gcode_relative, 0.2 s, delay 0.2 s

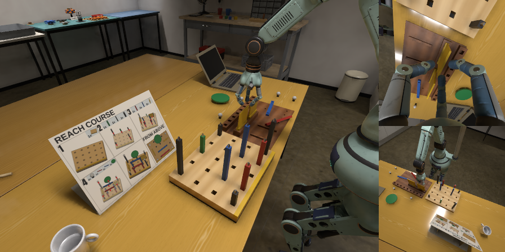R 443 7 911, 1 0 -100, 98 -17 1, 32, tips 0 -24 146, 21 12 146, -21 12 146. Base. Camera 182 848 1373, 47 -67 -58, -82 -57 -1

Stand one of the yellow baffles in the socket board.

G91 G1 X2.6 Y-3.5 Z-15.3 A-0.2 B-0.1 C1.3 S32.3
